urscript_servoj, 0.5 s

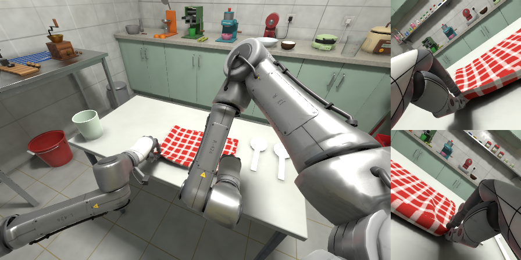R joints 98 34 -126 139 -133 116 -7, 448 -270 34, 39 -31 -86, 67 -55 50, 0, tips 16 37 136, 23 52 135, 7 48 68, -11 47 60. L joints 51 37 -74 113 -3 -47 72, 619 -58 33, 39 -32 -87, -66 55 -50, 0, tips 17 -42 134, 18 -59 135, 7 -49 68, -11 -46 60. Torso joints 584. Head -21 39. Camera 135 -31 533, 72 -28 -63, -36 -93 0
servoj([1.7113, 0.5973, -2.1949, 2.4246, -2.3292, 2.0245, -0.1195]) # right
rq_move(255) # right
set_thumb([0.016, 0.037, 0.136]) # right
set_index([0.023, 0.052, 0.135]) # right
set_middle([0.007, 0.048, 0.068]) # right
set_ring([-0.011, 0.047, 0.060]) # right
servoj([0.8947, 0.6538, -1.2887, 1.9766, -0.0516, -0.8175, 1.2503]) # left
rq_move(255) # left
set_thumb([0.017, -0.042, 0.134]) # left
set_index([0.018, -0.059, 0.135]) # left
set_middle([0.007, -0.049, 0.068]) # left
set_ring([-0.011, -0.046, 0.060]) # left
set_torso([0.584])
set_head([-0.3720, 0.6812])

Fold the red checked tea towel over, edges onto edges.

servoj([1.7070, 0.5548, -2.2055, 2.4132, -2.2990, 2.0236, -0.0808]) # right
set_thumb([0.019, 0.059, 0.129]) # right
set_index([0.021, 0.038, 0.128]) # right
servoj([0.8776, 0.6620, -1.2911, 1.9862, -0.0661, -0.8139, 1.2518]) # left
set_thumb([0.018, -0.056, 0.129]) # left
set_index([0.020, -0.044, 0.130]) # left
